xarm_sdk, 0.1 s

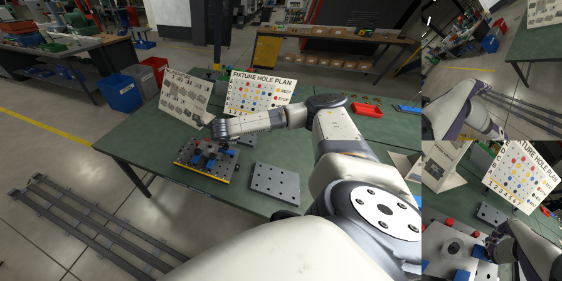R 511 -326 951, 1 0 -100, 50 -87 0, 0, tips 30 55 113, 22 58 123, 5 62 124, -10 43 56, -22 41 51. L 416 462 1215, 0 0 -100, -100 0 0, 96, tips 15 12 123, 21 -106 124, 4 -106 125, -13 -107 122, -28 -104 102. Base. Head -28 47. Camera 126 -39 1492, 61 -32 -73, -47 -88 0
right.set_servo_cartesian([510.8, -325.8, 950.8, 179.9, -0.4, 30.1])
right.set_gripper_position(0)
right.move_thumb(30.3, 55.3, 112.6)
right.move_index(22.0, 57.8, 123.5)
right.move_middle(4.9, 62.1, 123.9)
right.move_ring(-10.5, 42.6, 55.9)
right.move_little(-21.8, 41.4, 51.1)
left.set_servo_cartesian([415.8, 462.4, 1215.1, 179.8, 0.1, -90.0])
left.set_gripper_position(850)
left.move_thumb(15.0, 12.0, 123.1)
left.move_index(21.1, -105.7, 124.2)
left.move_middle(4.0, -106.2, 125.3)
left.move_ring(-12.6, -106.9, 121.5)
left.move_little(-28.2, -104.4, 102.2)
base.move(0.0, 0.0, 0.0)
head.move(-27.8, 46.6)

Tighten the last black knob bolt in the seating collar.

right.set_servo_cartesian([503.6, -321.7, 952.2, 180.2, -0.3, 30.3])
right.move_thumb(19.3, 59.3, 112.6)
right.move_index(21.0, 42.8, 118.5)
right.move_middle(4.9, 45.1, 116.9)
right.move_ring(-10.6, 42.4, 56.1)
right.move_little(-21.0, 40.6, 52.1)
left.set_servo_cartesian([412.3, 464.0, 1216.2, 180.0, 0.0, -90.0])
base.move(-0.1, -0.1, 0.0)
